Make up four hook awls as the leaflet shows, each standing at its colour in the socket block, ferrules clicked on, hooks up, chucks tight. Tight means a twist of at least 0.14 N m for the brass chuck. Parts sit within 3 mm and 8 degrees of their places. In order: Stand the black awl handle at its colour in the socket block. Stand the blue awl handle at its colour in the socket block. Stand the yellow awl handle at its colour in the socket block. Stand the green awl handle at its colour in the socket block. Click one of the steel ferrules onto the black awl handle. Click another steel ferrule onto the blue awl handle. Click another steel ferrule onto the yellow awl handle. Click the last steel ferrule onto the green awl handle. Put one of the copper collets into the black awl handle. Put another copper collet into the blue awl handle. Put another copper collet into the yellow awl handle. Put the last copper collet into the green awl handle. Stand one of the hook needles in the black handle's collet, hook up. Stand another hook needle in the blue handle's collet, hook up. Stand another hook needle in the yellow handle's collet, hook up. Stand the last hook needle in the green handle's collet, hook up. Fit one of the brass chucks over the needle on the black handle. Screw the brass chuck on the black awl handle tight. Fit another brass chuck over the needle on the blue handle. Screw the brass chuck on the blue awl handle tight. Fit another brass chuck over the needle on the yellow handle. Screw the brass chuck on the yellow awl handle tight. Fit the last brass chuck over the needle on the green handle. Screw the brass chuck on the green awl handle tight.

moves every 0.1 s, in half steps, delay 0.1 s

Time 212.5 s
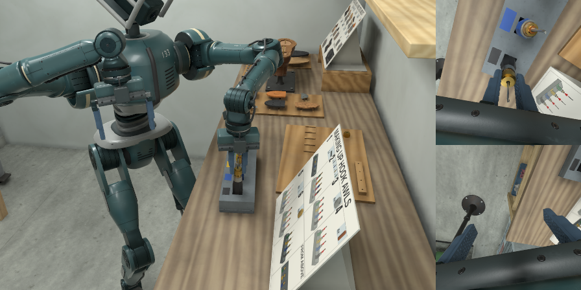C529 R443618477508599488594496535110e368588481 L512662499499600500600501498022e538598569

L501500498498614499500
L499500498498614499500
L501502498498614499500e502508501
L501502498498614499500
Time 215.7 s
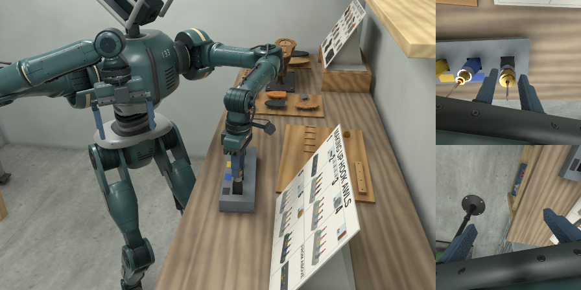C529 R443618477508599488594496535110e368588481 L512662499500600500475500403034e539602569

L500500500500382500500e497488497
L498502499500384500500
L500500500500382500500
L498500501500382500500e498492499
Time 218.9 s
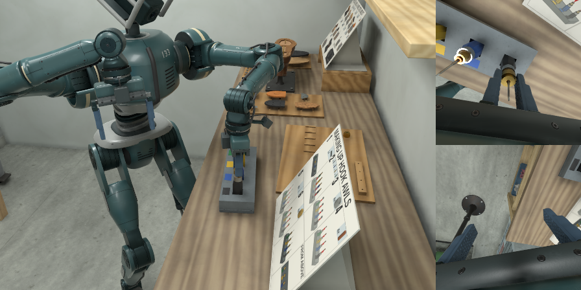C529 R443618477508599488594496535110e368588481 L512662499500600500507500400022e538601569

L498500499500552500500
L498500499500552500500
L499500498500550500500
L501500498500540500500
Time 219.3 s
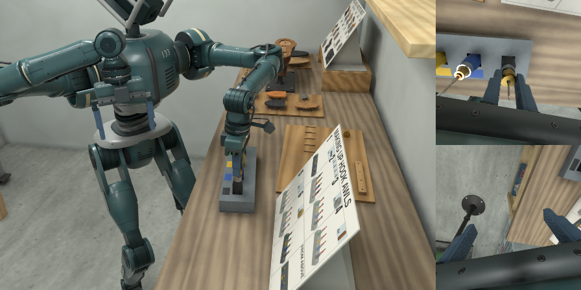C529 R443618477508599488594496535110e368588481 L512662499500600501470501405022e538602569

L501500498500528500500
L501500498500522500500
L500500500500494500500
hold
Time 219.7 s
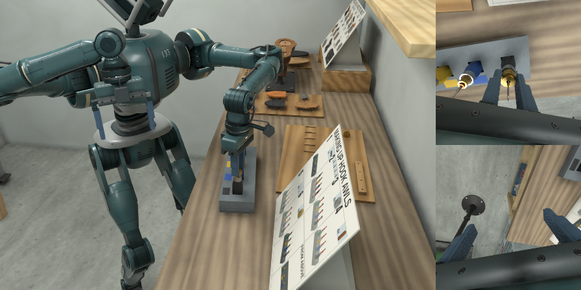C529 R443618477508599488594496535110e368588481 L512662499500600501453501412023e538603569

hold
hold
hold
L498500499500496500500
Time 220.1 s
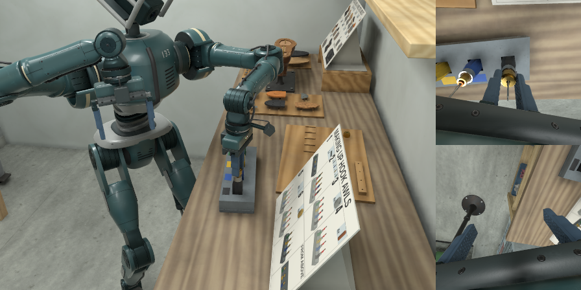C529 R443618477508599488594496535110e368588481 L512662499500600501459501409022e538603569

L498500499500492500500
hold
L498500499500498500515
L500500500500500500513
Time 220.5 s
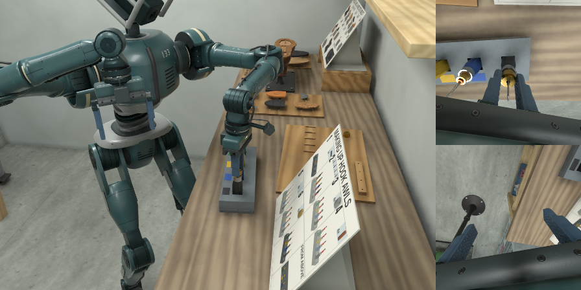C529 R443618477508599488594496535110e368588481 L512662499501600501463501407022e538603569

hold
hold
hold
hold
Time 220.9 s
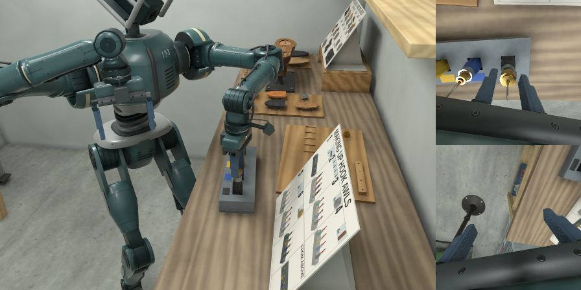C529 R443618477508599488594496535110e368588481 L512662499501600501463501407035e538603569

hold
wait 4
L500488500
L500474500
L500456500
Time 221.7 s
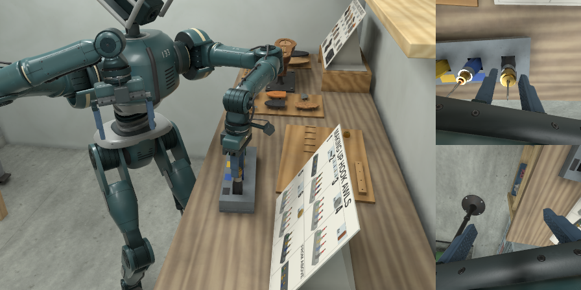C529 R443618477508599488594496535110e368588481 L512661499501600501463501407035e538603569

L502444501
L506436502e496464505
L513440506500498500505
L533462522500494500500
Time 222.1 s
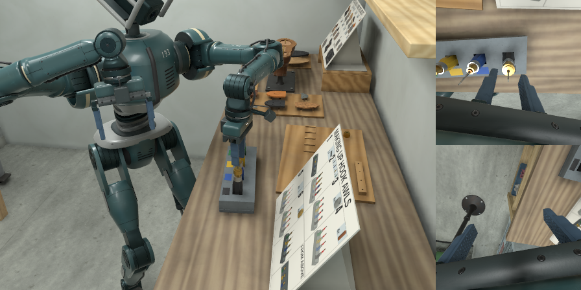C529 R443618477508599488594496535110e368588481 L512650499501600501463501407035e538597570

L560488538499488502500
L586514556500484500500
L597530568500480500500e548514577
L605538575500480500500e547516589
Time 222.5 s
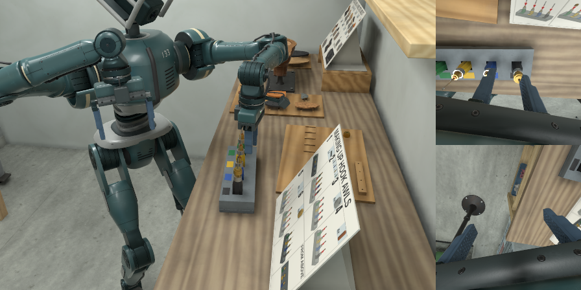C529 R443618477508599488594496535110e368588481 L524646506500600500470500405040e544596579

L610536574500480500500e539520587
L610538574502480501500e531524580
L610538574502480501500e524520576
L607540575500480500500e519522577
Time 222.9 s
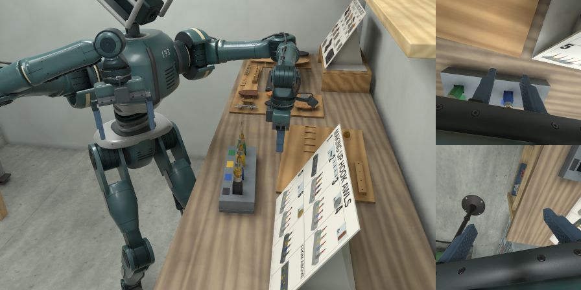C529 R443618477508599488594496535110e368588481 L546654521500600501484500401040e553600596

L603540576500480500500e514522573
L605540577501480498500e509518561
L604540572501480498500e505518554
L587540559500482500500e503516532
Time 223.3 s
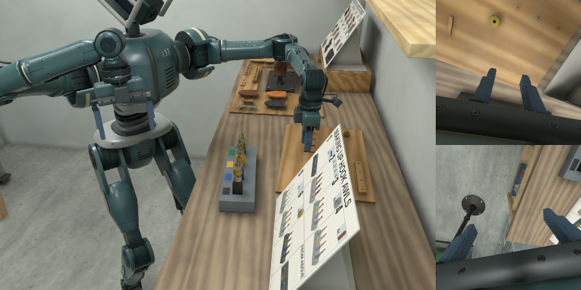C529 R443618477508599488594496535110e368588481 L569663537500600501499501400040e557605611

L567542543500486500500
L539536522501492498500
L519524508501496498500
L506514502
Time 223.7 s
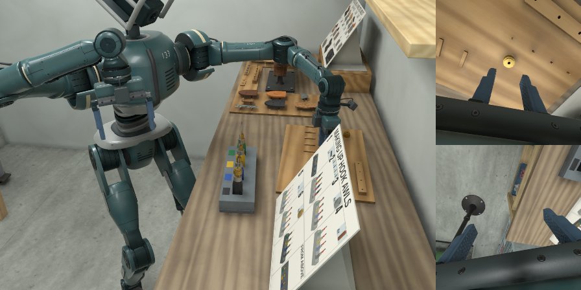C529 R444618477508599488594496535110e368588481 L584671546500600500509501400040e557608616

hold
hold
hold
hold
L499514498
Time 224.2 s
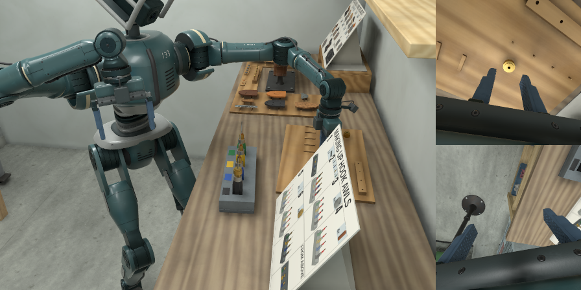C529 R443618477508599488594496535110e368588481 L585673546500600501510501400040e557609616

L497530495
L499548498
L500554500
L500546500
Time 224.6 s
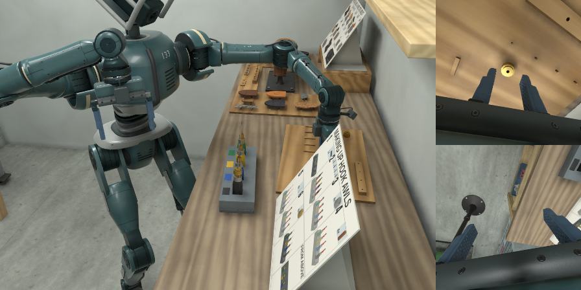C529 R443618477508599488594496535110e368588481 L584680546500600501510501400040e557611615

L501530498
L501514498
hold
hold
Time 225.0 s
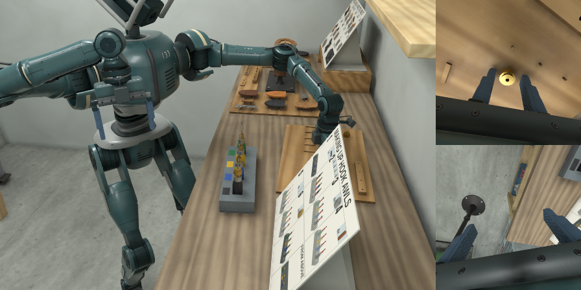C529 R443618477508599488594496535110e368588481 L584685545500600501510501400040e557614613

L500500500500500500472
hold
hold
hold
hold
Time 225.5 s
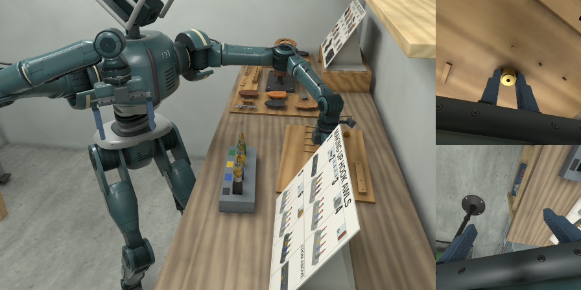C529 R443618477508599488594496535110e368588481 L584685545500600501510501400025e557614613

hold
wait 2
L500492500
L500480500500498500500
L494458498500490500500
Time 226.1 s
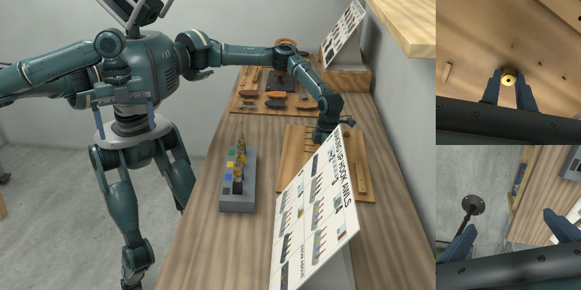C529 R443618477508599488594496535110e368588481 L584684545500600501510501400024e557614613

L488436497500478500500e500470508
L481412492500458500500
L476398489499438502500
L470392487499428502500
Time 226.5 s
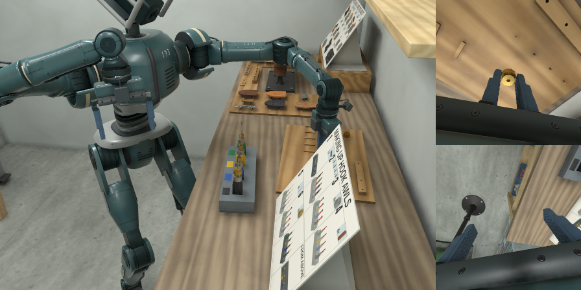C529 R443618477508599488594496535110e368588481 L582669544500600500532500405024e557608615

L466388488500424500500
L466388488502420501500e494454492
L465394484502420501500e492452483
L454408478500418500500e493460481
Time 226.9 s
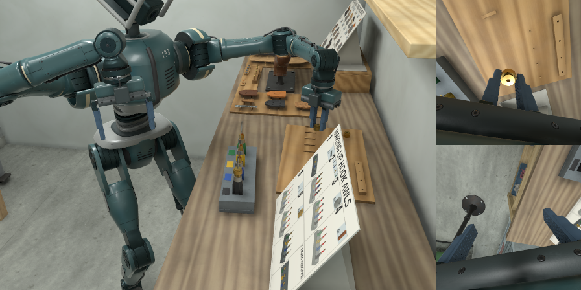C529 R443618477508599488594496535110e368588481 L575646542500600500577500437024e556600615

L439430474500420500500e492464479
L418460467499418502500
L402484459499418502500
L389496453499416502500
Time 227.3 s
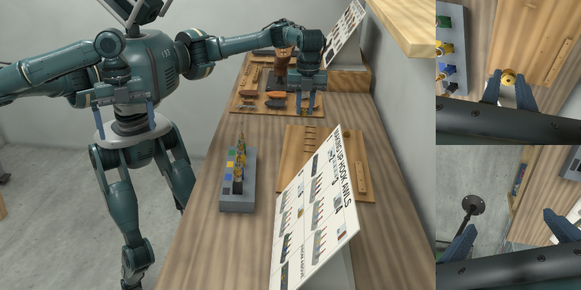C529 R443618477508599488594496535110e368588481 L560634536500600500599500490024e555593611

L383498451500416500500e487478452
L384500453500416500500e482474447
L388506456499416502500e480476446
L392522456499416502500
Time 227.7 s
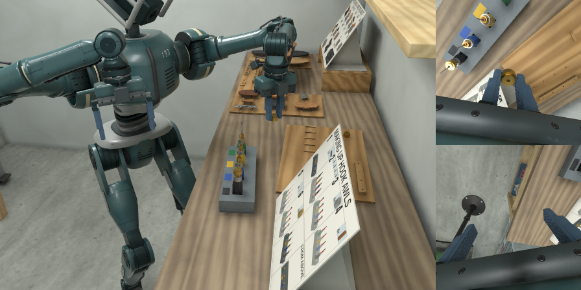C529 R443618477508599488594496535110e368588481 L536634527500600500588500548024e552588601

L402534457499420502500
L421544464499432502500
L443544473499446502500
L469536485499466502500
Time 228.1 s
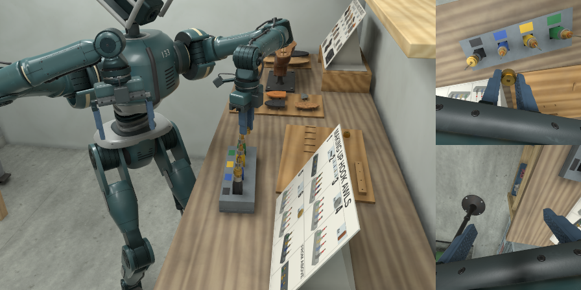C529 R443618477508599488594496535110e368588481 L517641519500600500552500586024e547587589

L487524494498484499500
L498514499498494499500
hold
hold
